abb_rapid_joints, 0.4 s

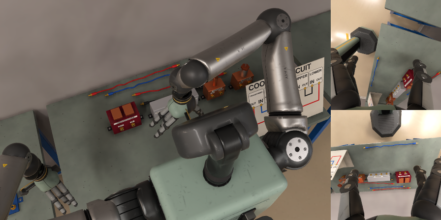R joints 122 19 -83 128 -84 34 112, 335 -28 449, 0 0 -100, 0 100 0, 126, tips 0 -76 145, 23 102 129, 0 74 147, -23 102 129. L joints 14 102 -23 121 -73 12 -50, 354 459 268, 0 -13 -99, 98 20 -3, 126, tips 0 76 145, 23 -102 129, 0 -74 147, -23 -102 129. Torso joints 918. Base. Camera -165 195 1372, 52 -17 -84, -37 -93 -4
T_ROB_R: MoveAbsJ [121.8,19.3,-83.3,127.5,-83.9,34.1,112.0], vmax, fine, tool0;
T_ROB_R: g_MoveTo 126.1;
T_ROB_R: Set_thumb [0.0,-75.5,145.0];
T_ROB_R: Set_index [23.0,102.3,129.3];
T_ROB_R: Set_middle [0.0,73.6,146.7];
T_ROB_R: Set_ring [-23.0,102.3,129.3];
T_ROB_L: MoveAbsJ [14.0,101.8,-22.5,121.1,-73.4,12.0,-49.8], vmax, fine, tool0;
T_ROB_L: g_MoveTo 126.1;
T_ROB_L: Set_thumb [0.0,75.5,145.0];
T_ROB_L: Set_index [23.0,-102.4,129.4];
T_ROB_L: Set_middle [0.0,-74.1,146.5];
T_ROB_L: Set_ring [-23.0,-102.4,129.4];
Set_torso [918.1];
Set_base [0.0,0.0,0.0];

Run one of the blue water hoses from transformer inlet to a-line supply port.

T_ROB_R: MoveAbsJ [121.6,19.2,-83.5,127.6,-83.8,33.8,112.1], vmax, fine, tool0;
T_ROB_R: Set_thumb [0.0,-75.3,145.1];
T_ROB_R: Set_index [23.0,102.8,129.7];
T_ROB_R: Set_ring [-23.0,102.8,129.7];
T_ROB_L: MoveAbsJ [16.9,94.0,-29.4,121.6,-73.7,5.9,-18.7], vmax, fine, tool0;
T_ROB_L: Set_thumb [0.0,75.7,144.9];
T_ROB_L: Set_index [23.0,-102.3,128.7];
T_ROB_L: Set_ring [-23.0,-102.3,128.7];
Set_torso [920.1];
